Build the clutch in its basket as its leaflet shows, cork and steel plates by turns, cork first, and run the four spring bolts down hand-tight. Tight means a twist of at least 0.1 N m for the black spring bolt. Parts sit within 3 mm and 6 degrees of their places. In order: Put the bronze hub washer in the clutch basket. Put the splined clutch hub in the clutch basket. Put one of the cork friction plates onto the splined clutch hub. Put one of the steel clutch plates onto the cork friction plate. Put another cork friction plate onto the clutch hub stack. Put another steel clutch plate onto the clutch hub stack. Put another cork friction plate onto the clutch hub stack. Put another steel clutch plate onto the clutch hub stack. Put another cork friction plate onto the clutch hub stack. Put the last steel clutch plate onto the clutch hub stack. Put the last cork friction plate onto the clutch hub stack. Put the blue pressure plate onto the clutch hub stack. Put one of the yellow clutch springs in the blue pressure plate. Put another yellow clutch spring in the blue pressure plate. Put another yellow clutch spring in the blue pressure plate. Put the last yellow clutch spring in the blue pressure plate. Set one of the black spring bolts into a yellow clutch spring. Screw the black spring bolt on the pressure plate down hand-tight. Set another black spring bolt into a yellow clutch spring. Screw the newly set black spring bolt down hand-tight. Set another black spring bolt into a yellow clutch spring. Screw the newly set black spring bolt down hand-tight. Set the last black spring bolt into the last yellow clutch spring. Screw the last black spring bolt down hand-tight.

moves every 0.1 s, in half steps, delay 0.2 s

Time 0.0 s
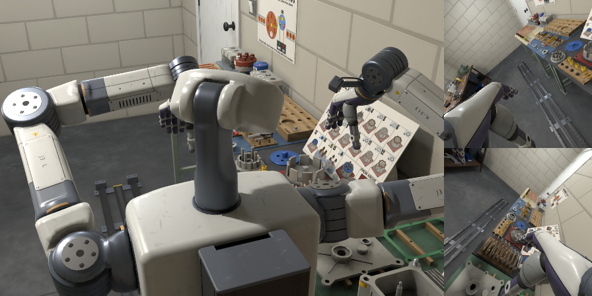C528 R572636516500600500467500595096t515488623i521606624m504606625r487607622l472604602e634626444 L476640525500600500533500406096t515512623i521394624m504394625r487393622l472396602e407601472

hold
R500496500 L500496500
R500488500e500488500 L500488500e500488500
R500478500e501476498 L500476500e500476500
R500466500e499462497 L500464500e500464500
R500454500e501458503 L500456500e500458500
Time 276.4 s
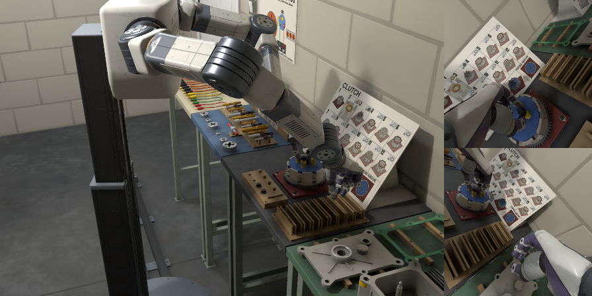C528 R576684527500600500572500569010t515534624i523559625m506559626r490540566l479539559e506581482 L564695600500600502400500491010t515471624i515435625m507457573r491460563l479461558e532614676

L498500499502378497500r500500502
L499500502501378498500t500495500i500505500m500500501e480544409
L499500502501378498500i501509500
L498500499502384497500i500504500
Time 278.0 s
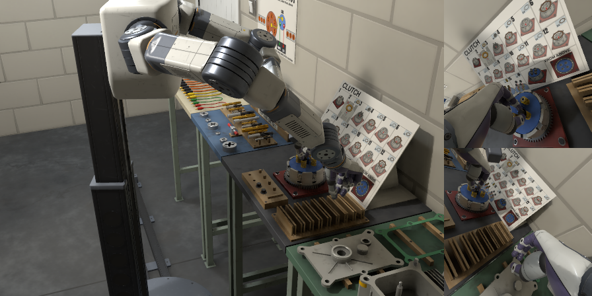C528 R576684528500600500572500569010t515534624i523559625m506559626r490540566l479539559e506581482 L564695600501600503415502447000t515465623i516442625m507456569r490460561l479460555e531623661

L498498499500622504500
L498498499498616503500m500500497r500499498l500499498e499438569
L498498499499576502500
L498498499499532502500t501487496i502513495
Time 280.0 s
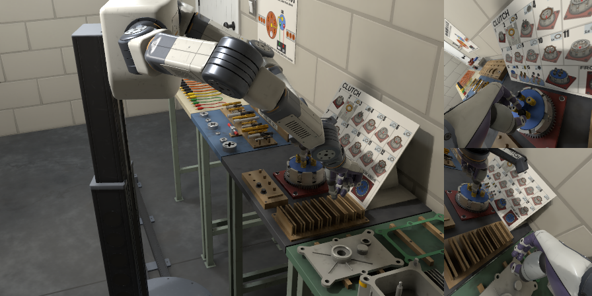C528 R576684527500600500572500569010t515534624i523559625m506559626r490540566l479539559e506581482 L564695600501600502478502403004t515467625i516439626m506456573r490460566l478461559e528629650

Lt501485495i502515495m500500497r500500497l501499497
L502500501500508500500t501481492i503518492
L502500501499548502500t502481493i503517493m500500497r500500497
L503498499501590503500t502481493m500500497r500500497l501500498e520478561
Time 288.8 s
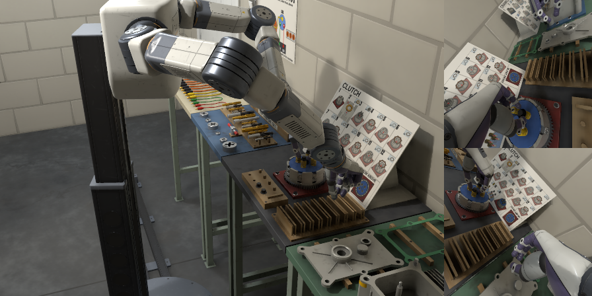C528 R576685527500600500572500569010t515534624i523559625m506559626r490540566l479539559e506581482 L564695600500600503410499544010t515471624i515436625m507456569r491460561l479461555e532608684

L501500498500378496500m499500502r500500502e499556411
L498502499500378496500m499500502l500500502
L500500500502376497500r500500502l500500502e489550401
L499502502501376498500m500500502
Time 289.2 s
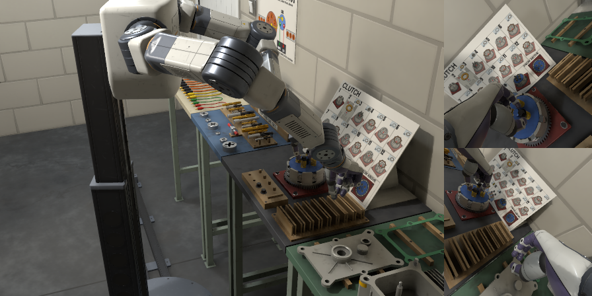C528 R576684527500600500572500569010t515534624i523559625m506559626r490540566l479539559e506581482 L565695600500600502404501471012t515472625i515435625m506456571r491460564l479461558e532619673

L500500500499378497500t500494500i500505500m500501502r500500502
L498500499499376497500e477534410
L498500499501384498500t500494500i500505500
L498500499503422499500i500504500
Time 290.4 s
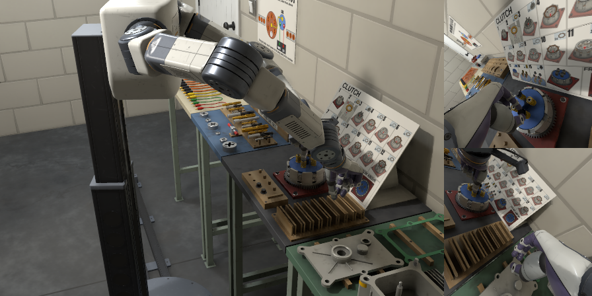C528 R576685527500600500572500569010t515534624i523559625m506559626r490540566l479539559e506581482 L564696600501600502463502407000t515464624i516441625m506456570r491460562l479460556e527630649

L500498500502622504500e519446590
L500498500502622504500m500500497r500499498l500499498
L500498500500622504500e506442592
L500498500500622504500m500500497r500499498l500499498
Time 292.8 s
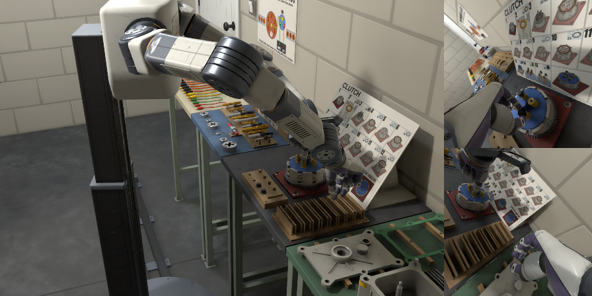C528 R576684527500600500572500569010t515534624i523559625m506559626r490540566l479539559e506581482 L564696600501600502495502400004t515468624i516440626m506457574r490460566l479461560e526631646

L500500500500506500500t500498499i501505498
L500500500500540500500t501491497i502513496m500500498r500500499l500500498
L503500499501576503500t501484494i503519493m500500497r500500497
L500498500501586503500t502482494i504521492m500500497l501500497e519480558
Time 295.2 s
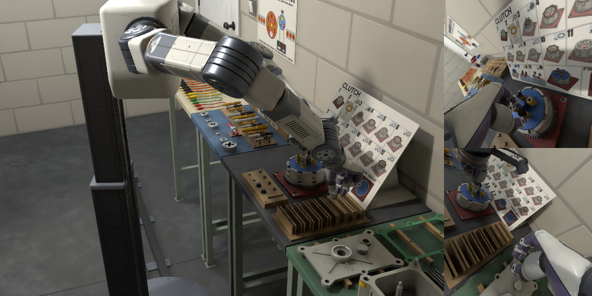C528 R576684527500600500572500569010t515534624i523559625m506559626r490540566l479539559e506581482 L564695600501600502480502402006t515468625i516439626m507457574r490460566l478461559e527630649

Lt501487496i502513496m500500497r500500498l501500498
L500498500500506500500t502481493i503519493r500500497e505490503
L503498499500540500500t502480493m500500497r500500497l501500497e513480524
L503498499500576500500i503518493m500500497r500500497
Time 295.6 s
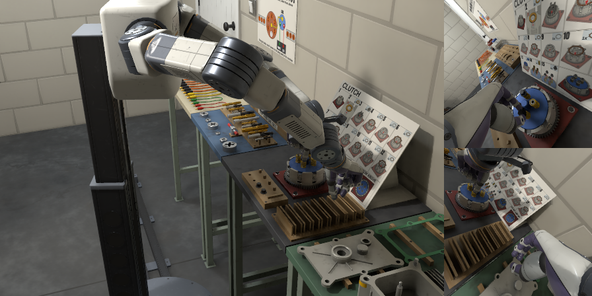C528 R576685527500600500572500569010t515534624i523559625m506559626r490540566l479539559e506581482 L564696600500600502502502400001t515465624i516442625m507457572r490460564l479461558e526631643

L500498500501586503500m500500497r500500497l501500498
L500500500501576503500m500500497r500500497l500500498e517476550
L500500500501560503500m500500497l500500498
L500498500500548500500m500500497r500499497l500500498
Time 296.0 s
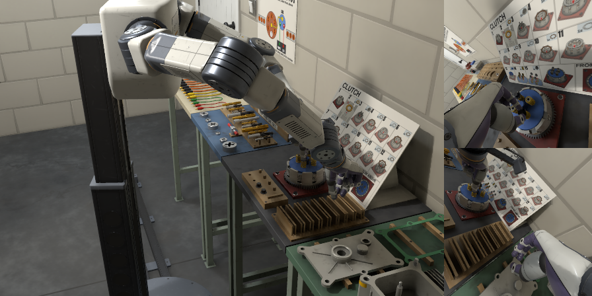C528 R576684527500600500572500569010t515534624i523559625m506559626r490540566l479539559e506581482 L564696600500600503457502410000t515464624i516442625m507456569r490460561l479460556e529628651

L500498500500528500500
Lt500486495i502514495m500500498l500500499
Lt500495499i501505499m500500501r500500501
L501500498500498500500t500501500i500499500l500500501
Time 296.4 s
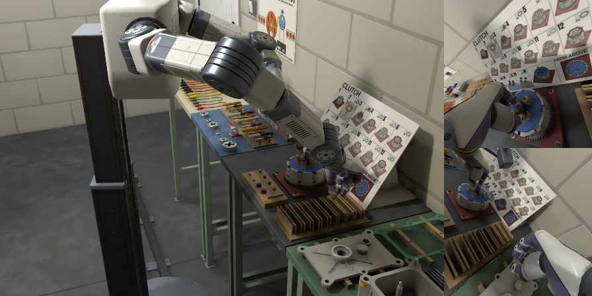C528 R576684527500600500572500569010t515534624i523559625m506559626r490540566l479539559e506581482 L564696600501600503434503425000t516464624i516442625m507456566r490460558l479460553e531624657

Lt500503500i500497500r500501501
L500500500t500505500i500495500
Lt499506500i499494500m500500502r500500502l500500502
Lm500499504r500500502
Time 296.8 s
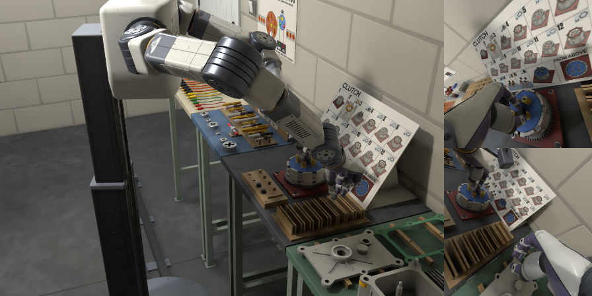C528 R576684527500600500572500569010t515534624i523559625m506559626r490540566l479539559e506581482 L565695600501600503434503425004t516467624i516440626m507456567r490460559l478460554e531624657

Lt499502500r499499505
L500500500m499499503r500500504l500500502
Lm499500502r500499503
Lt500494500i501506500m500501504r500500503l501501503
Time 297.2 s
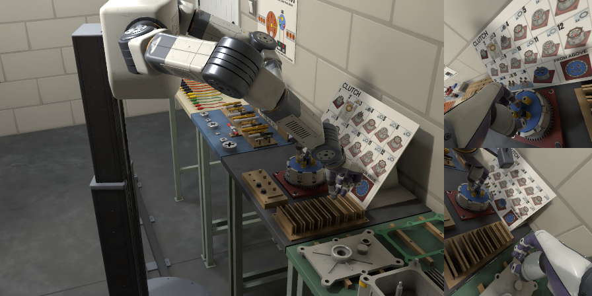C528 R576684527500600500572500569010t515534624i523559625m506559626r490540566l479539559e506581482 L564695600501600503434503425012t515472624i515434626m507455571r490460563l478460556e531624657

L500502500500498500500m500501503
Li501507500
Lt500495500i501507500
Lt499500500i501506500
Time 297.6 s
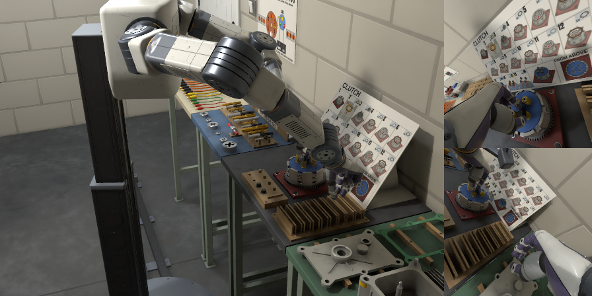C528 R576684527500600500572500569010t515534624i523559625m506559626r490540566l479539559e506581482 L565696600501600503435503424005t515467625i516439626m506456574r490460566l479461559e531624657

Lt500495498i501506498
L500500500499510502500t502482493i503519492m500500498r500500497l500499499
L500500500499534502500t503469486i505529484m500500497l501500497
L500500500501552503500t504466484i506533481m500500497r500500497e510474538
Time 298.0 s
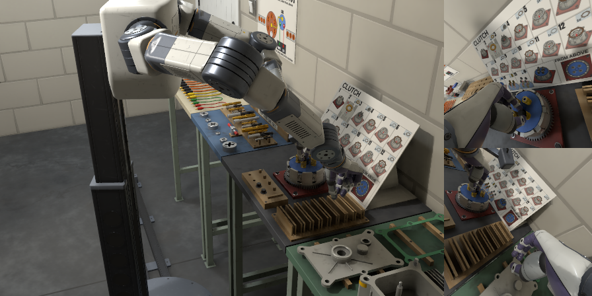C528 R576684527500600500572500569010t515534624i523559625m506559626r490540566l479539559e506581482 L565696600501600503434502425002t515466624i516442626m506456574r490460566l479461559e531624657

L498498499502560501500m500500497r500500497l501500497
L498498499500558500500m500500497r500500497
L498498499499558502500m500500497r500500497l500500498
L500498500499554502500m500500497r500500497l500500498e505472543
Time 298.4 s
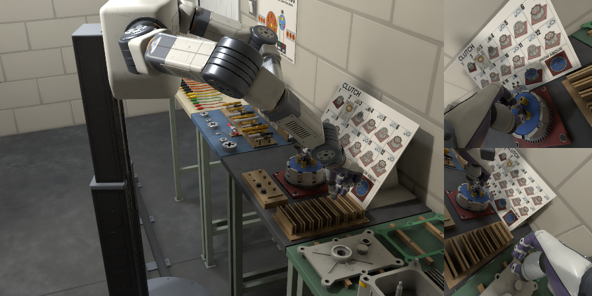C528 R576684527500600500572500569010t515534624i523559625m506559626r490540566l479539559e506581482 L564696600500600503413502451000t516465624i516443625m506456571r490460562l479461556e532621663

L500498500499550502500
L499500497499548502500t501467484m500500497r500499497l500499498
L499498497502546501500
L499498497500544500500e501476529
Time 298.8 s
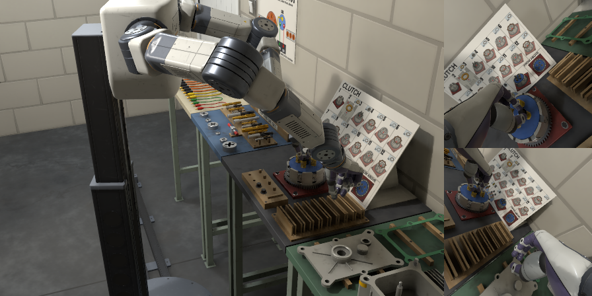C528 R576684527500600500572500569010t515534624i523559625m506559626r490540566l479539559e506581482 L565696601500600503401501485000t519465624i516443625m506456567r490460559l479461553e533616671

L499498497499542502500i507533482m500500497r499499499l500499499
L499498497499532502500
L498498499500518500500
L499500497500506500500t498481493i504520492
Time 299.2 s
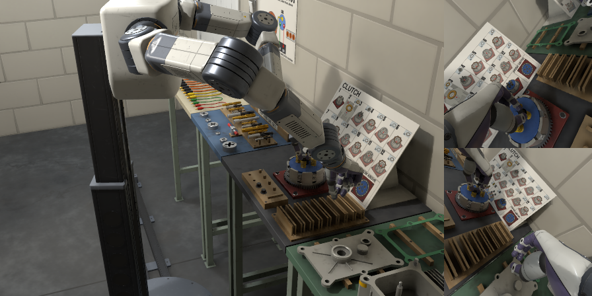C528 R576685527500600500572500569010t515534624i523559625m506559626r490540566l479539559e506581482 L565696601500600503401500514000t519464624i516443625m506456564r490459557l478460552e533612677

L499500497t499499499i500502499m500500501r501500500
L499500497499498502500t499502500i499499500
Lt501506500i495494500
Lt500509501i498491500m500500503r500501502l500501502
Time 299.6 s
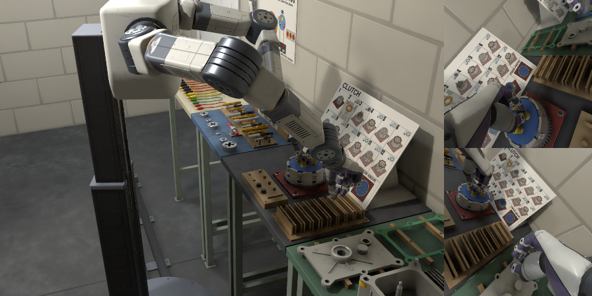C528 R575684527500600500572500569010t515534624i523559625m506559626r490540566l479539559e506581482 L564696600501600503402500519000t519463623i520444625m506456564r490459557l478459552e533611678

Lt498507500i498492499m500500504r500502503l500501504
L499500502t497504501r499501506l500501503
L498498499t497501500i499498500m500502504r500500504l501501505
L499486497m500502504r500500503
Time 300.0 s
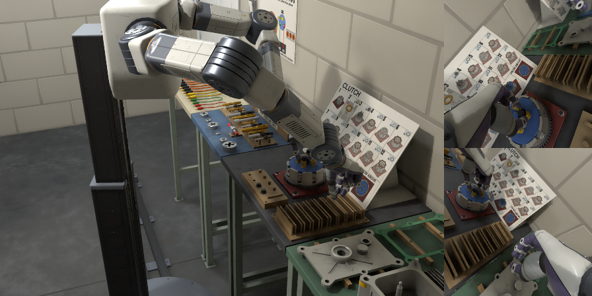C528 R576684528500600500572500569010t515534624i523559625m506559626r490540566l479539559e506581482 L565696600500600503402500518011t518472624i516435625m506456567r491460560l478460554e533611678

L497470498500498500500i500501501m500501504r500500502l501500504
L475462495500490500500t499500500i500501500r500500502l500500502
L448464490498480499500m500499502r500500502e504492489
L421490483498472499500r500500502e502516469
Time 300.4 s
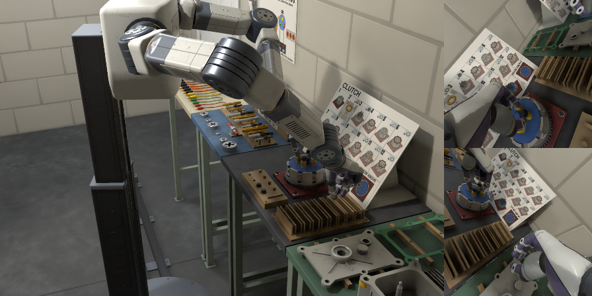C528 R576685527500600500572500569010t515534624i523559625m506559626r490540566l479539559e506581482 L564692600500600503401500517011t516472624i515433626m507458572r490460564l479461559e533610679

L410516479500466500500m500499502e498542457
L404542478499462502500e491566445
L408552478497460501500e484576441
L413562481497462501500e476580442
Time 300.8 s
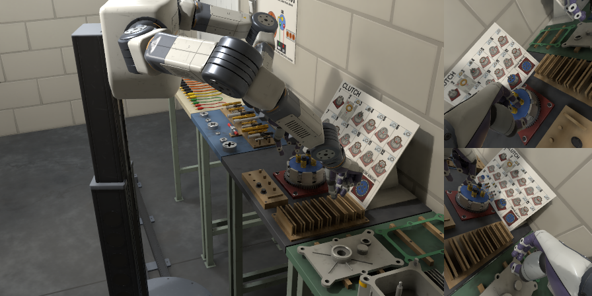C528 R575684527500600500572500569010t515534624i523559625m506559626r490540566l479539559e506581482 L549691597500600502400500497011t515472624i515434625m507457573r490460566l479461559e533612674

L421566483500466500500e470580445
L435564487500474500500e470566457
L452556490500484500500
L475534495
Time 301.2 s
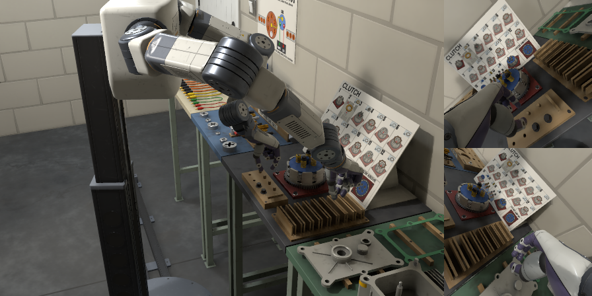C528 R576685527500600500572500569010t515534624i523559625m506559626r490540566l479539559e506581482 L532703593499600500404500472012t515472624i515434625m507457574r490460566l479461559e529628663

L491516499
hold
hold
hold
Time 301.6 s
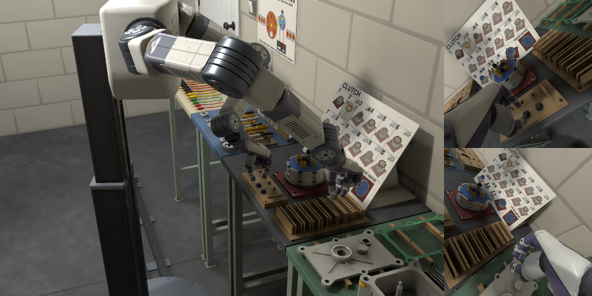C528 R576684527500600500572500569010t515534624i523559625m506559626r490540566l479539559e506581482 L527709592500600500405500468012t515472624i515434625m507457574r490460566l479461559e525634659

L501512498
L501524498t500495500i500504500
L500530500
L500528500500502500500i500505500
Lt500496500i501505500
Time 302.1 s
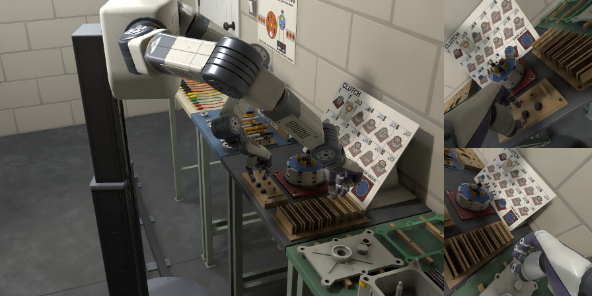C528 R576684527500600500572500569010t515534624i523559625m506559626r490540566l479539559e506581482 L528712592500600500405500468010t515471624i515435625m507457574r490460566l479461559e525636659

L500506500t500496500i501505500
Lt500496500i501505500
Lt500498499i500503499
Lt500491496i501510496m500500498r500499498l500500499
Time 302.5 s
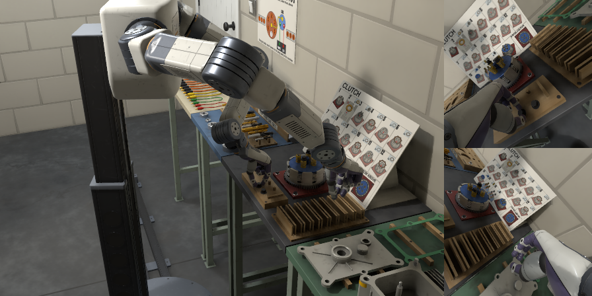C528 R576684527500600500572500569010t515534624i523559625m506559626r490540566l479539559e506581482 L528715592500600500405500469003t515466625i516440626m507457574r490460566l479461559e524637659

L500494500t501484494i502516493m500500497r500500497l501500497
L500480500t502482493i503517493m500500497
L508462502500494500500m500500497r500500497e511480504
L518450509500484500500m500500497r500500497l501500497e514476508
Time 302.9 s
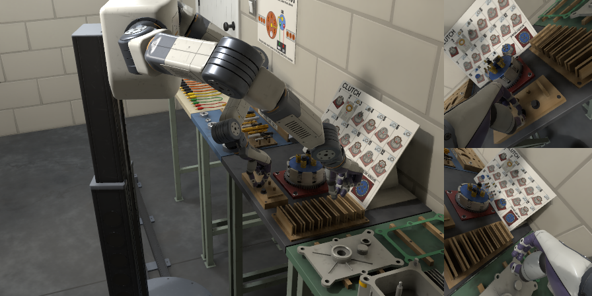C528 R576685527500600500572500569010t515534624i523559625m506559626r490540566l479539559e506581482 L528715592500600500405500469001t515465624i516442625m507456573r490460564l479461558e524637659

L533444515500466500500t502483494m500500497e511482509
L543446521500448500500m500500497r500500497e506492506
L552448526500436500500m500500497r500500497l500500498e502498501
L554452527500432500500
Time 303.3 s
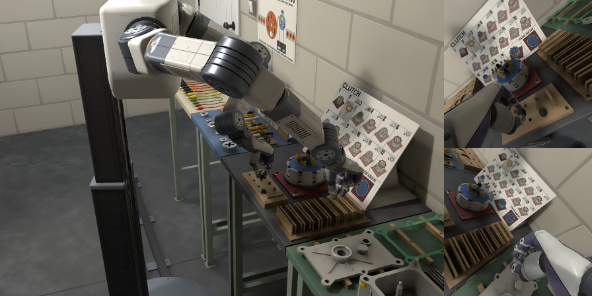C528 R576684527500600500572500569010t515534624i523559625m506559626r490540566l479539559e506581482 L531706594500600500409500458000t515465624i516442625m507456569r491460561l480461555e526634660

L554454527500432500500m500500497r499499498l500499498
L555456528500432500500e510484492
L557458529502432501500e523458486
L560460529502432501500m500499498r500499499l500499499e530442485
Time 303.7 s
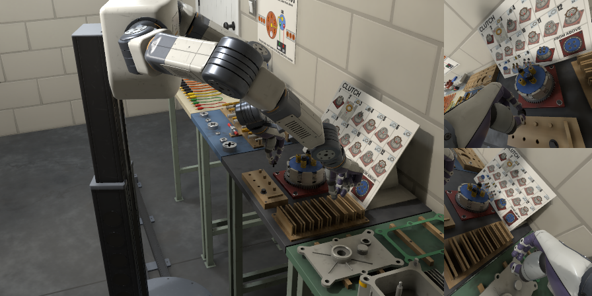C528 R576684527500600500572500569010t515534624i523559625m506559626r490540566l479539559e506581482 L541696599500600499436499423000t515465624i516442625m507456566r491460558l479461553e526634661

L562468530500434500500e524450487
L563480531500436500500e516466489
L554498527500452500500t503483494r500499499l500499499e506486490
L537516520500472500500e501500491
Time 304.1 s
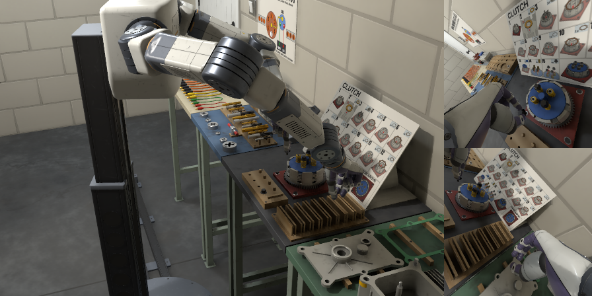C528 R576685527500600500572500569010t515534624i523559625m506559626r490540566l479539559e506581482 L553689605500600499478499402001t515465624i516442625m507455563r490459557l479459551e530625658

L522520511501488498500
Lr499499499
hold
hold
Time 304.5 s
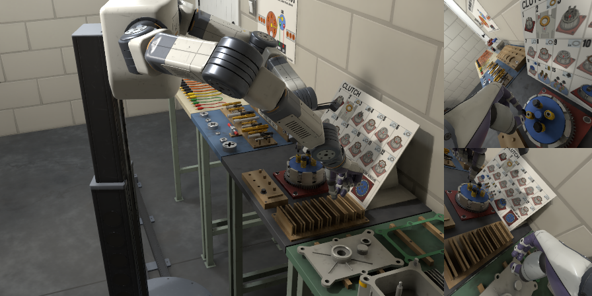C528 R576685527500600500572500569010t515534624i523559625m506559626r490540566l479539559e506581482 L561690609500600500502500400001t516465624i516443625m507455563r490458556l478458551e531623656

hold
L499504502499500502500
L499508502
L500510500501500503500
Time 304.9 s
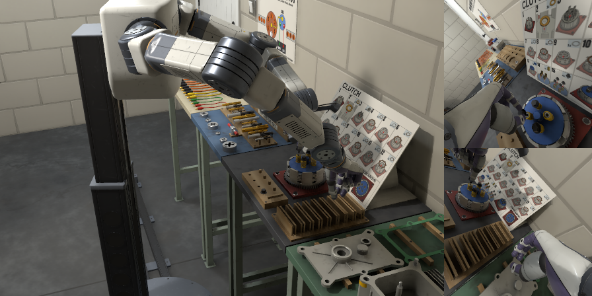C528 R576684527500600500572500569010t515534624i523559625m506559626r490540566l479539559e506581482 L561690609500600500502500400001t516465624i516443625m507455563r490457556l478458550e531624656

L500512500
L500510500
L500510500
L500508500
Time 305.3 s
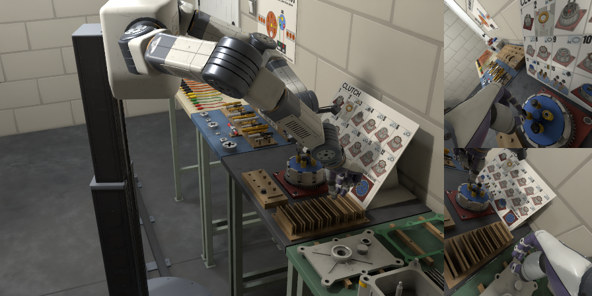C528 R576684527500600500572500569010t515534624i523559625m506559626r490540566l479539559e506581482 L561693609499600500502500400001t516465624i516443625m507455563r490457556l478458550e531624656

L500506500
hold
L500502500
hold
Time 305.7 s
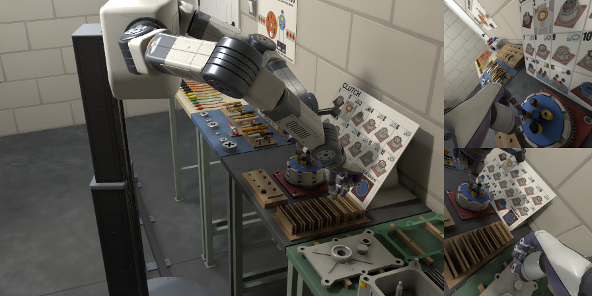C528 R576684527500600500572500569010t515534624i523559625m506559626r490540566l479539559e506581482 L561694609499600500502500400001t516465624i516443625m507455563r490457556l478458550e530625655

hold
hold
L500502500
L500504500500508500500t502482493i503517493
L500504500500546500500
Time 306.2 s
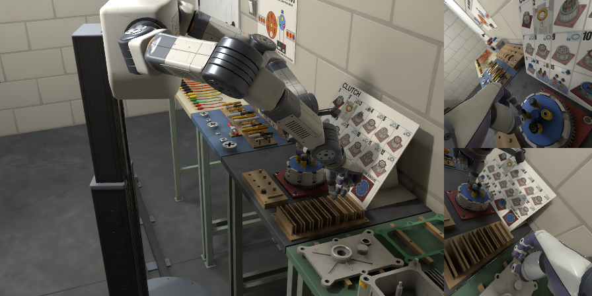C528 R576685527500600500572500569010t515534624i523559625m506559626r490540566l479539559e506581482 L561694609499600500502500400001t516465624i516443625m507455563r490457556l478458550e530625655

L500502500498590499500e513470545
L502502501498616499500
L502502501497622501500e515448572
L502502501499622502500
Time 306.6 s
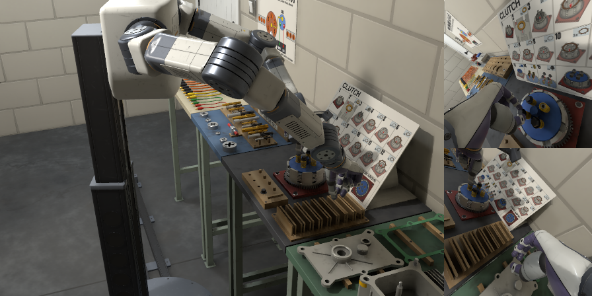C528 R576684527500600500572500569010t515534624i523559625m506559626r490540566l479539559e506581482 L561695609499600500474500404001t516464623i517442625m507455563r490457556l478458550e531623659

L500502500499622502500e506444576
L501502498500622500500
L501502498497622501500e494442580
L500502500497622501500
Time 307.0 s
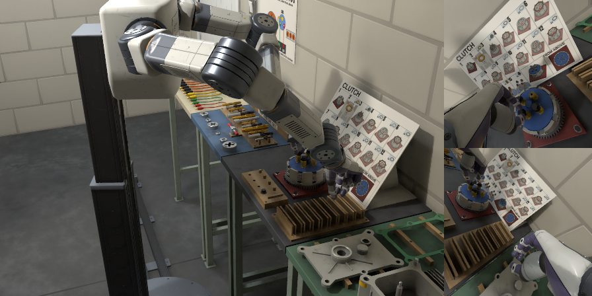C528 R575684527500600500572500569010t515534624i523559625m506559626r490540566l479539559e506581482 L561695609499600501406499465001t516465624i517442625m507455563r490457556l478458550e534613673

L500502500497614501500e489444561
L500502500497576501500
Lt502486496i501513495
L500500500t500495499i500505499
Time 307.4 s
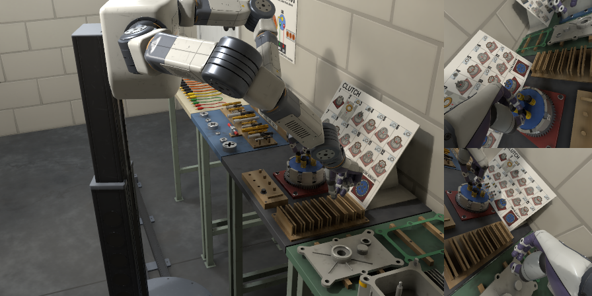C528 R576684528500600500572500569010t515534624i523559625m506559626r490540566l479539559e506581482 L561695609499600501409499542001t516464623i517442625m507455563r490457556l478458550e532602687

Lt500501500i500499500
L500500500t500503500i500497500
Lt500505500i500496500
L500500500500498500500
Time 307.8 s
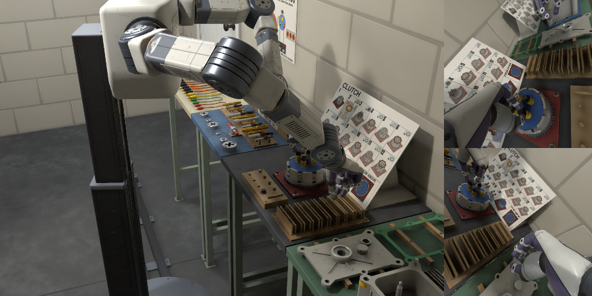C528 R576685527500600500572500569010t515534624i523559625m506559626r490540566l479539559e506581482 L561695609499600501412499548003t515466624i517440625m507455563r490457556l478458550e532599689

Lt500502500
Lt500502500i500498500m500501505r500500503l500501504
L503500499500474500500i499498500m500501506r500501503l500501503
L503500499502432501500m500500506r500502507l501502506e506536471
